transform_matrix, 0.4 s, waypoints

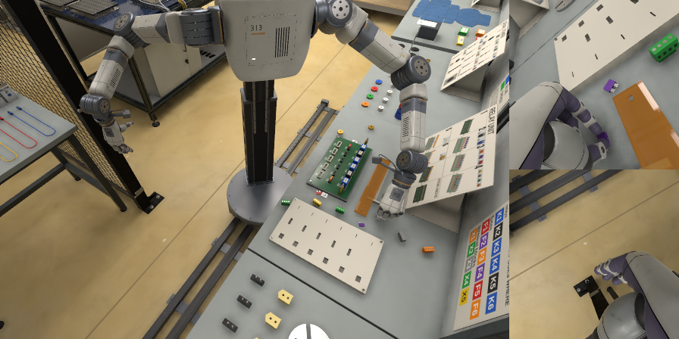R 61 -583 101, -66 24 -71, 67 -24 -70, 96, tips 15 -12 123, 21 106 124, 4 106 125, -13 107 122, -28 104 102. L 556 329 16, 0 0 -100, -78 63 0, 0, tips 17 -36 123, 16 -58 124, 6 -44 66, -10 -41 59, -22 -40 53. Base. Camera 984 -191 910, -62 9 -78, 17 99 -2
right matrix: 0.342 0.668 -0.661 0.061 0.940 -0.240 0.243 -0.583 0.003 -0.705 -0.709 0.101; gripper: 0.096; thumb: 0.015 -0.012 0.123; index: 0.021 0.106 0.124; middle: 0.004 0.106 0.125; ring: -0.013 0.107 0.122; little: -0.028 0.104 0.102
left matrix: -0.630 -0.776 0.000 0.556 -0.776 0.630 -0.001 0.329 0.001 0.000 -1.000 0.016; gripper: 0.000; thumb: 0.017 -0.036 0.123; index: 0.016 -0.058 0.124; middle: 0.006 -0.044 0.066; ring: -0.010 -0.041 0.059; little: -0.022 -0.040 0.053
base: 0.000 0.000 0.000

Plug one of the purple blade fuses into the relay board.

right matrix: 0.342 0.667 -0.662 0.062 0.940 -0.241 0.243 -0.582 0.003 -0.705 -0.709 0.101
left matrix: -0.861 -0.508 -0.001 0.592 -0.508 0.861 0.001 0.344 0.001 0.001 -1.000 0.013; thumb: 0.016 -0.037 0.123; index: 0.016 -0.056 0.124; middle: 0.006 -0.045 0.064; ring: -0.010 -0.042 0.057; little: -0.021 -0.041 0.053
